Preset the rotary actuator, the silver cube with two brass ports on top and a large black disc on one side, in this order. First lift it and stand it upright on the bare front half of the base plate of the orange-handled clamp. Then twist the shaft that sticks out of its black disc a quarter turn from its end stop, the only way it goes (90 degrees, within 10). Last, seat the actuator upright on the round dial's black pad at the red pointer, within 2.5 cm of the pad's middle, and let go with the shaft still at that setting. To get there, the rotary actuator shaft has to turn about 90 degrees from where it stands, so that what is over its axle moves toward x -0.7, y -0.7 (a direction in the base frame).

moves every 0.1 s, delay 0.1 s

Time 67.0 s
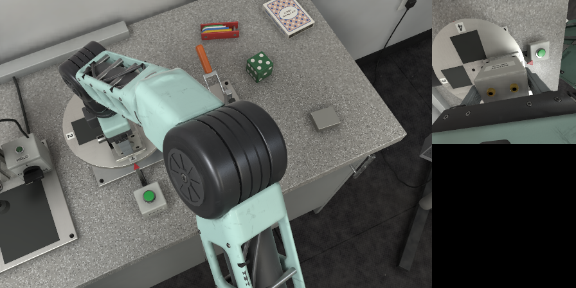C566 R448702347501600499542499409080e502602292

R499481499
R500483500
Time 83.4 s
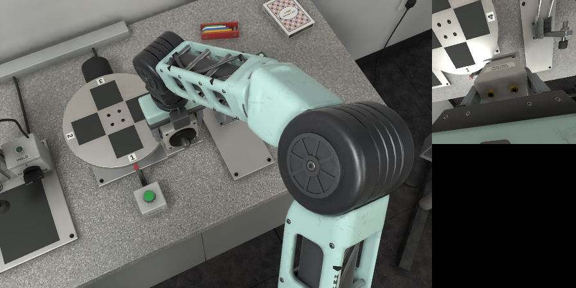C566 R475696344500600500591500541080e532597291

R439496499
R442498499
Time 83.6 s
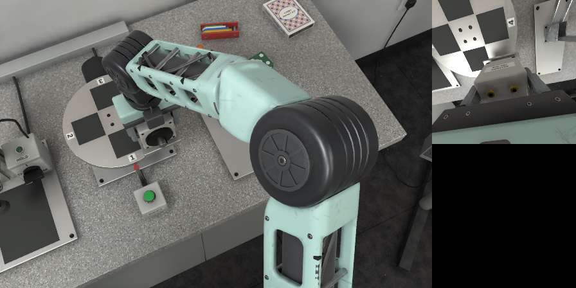C566 R463696344500600500591500542080e525600294

R456506499
R470513499
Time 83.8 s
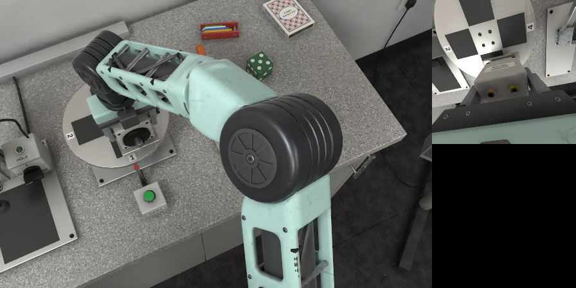C566 R452696345500600500591500542080e517603296

R487514499
R495508499
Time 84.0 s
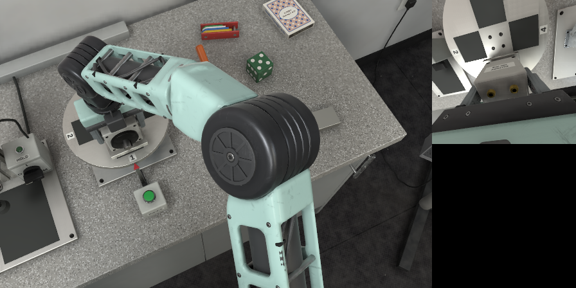C566 R448700344500600500591500542080e512606298

R500502499
R500502499501500500524
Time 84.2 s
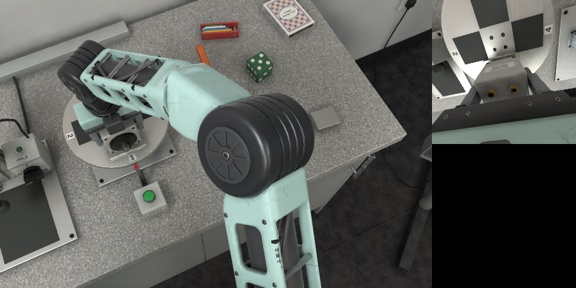C566 R447702345500600500591500542080e511608299

hold
hold
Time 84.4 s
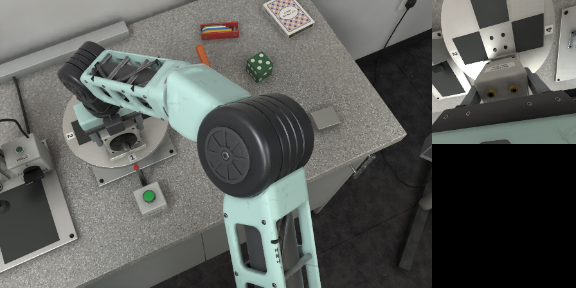C566 R447702345500600501591500542080e511608299

hold
hold
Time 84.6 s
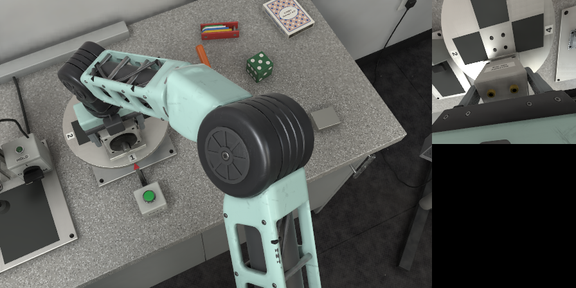C566 R447703345500600501591500542101e511608299

hold
hold
hold
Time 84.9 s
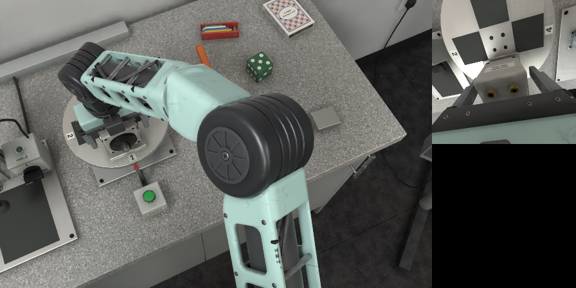C566 R447703345500600501591500542104e511608299

hold
hold
R501499499
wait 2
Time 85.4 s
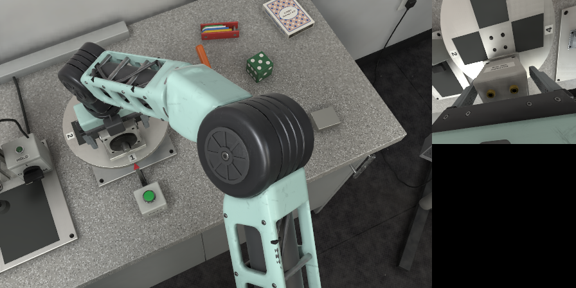C566 R447703345500600501591500542104e511608299

hold
R500493498
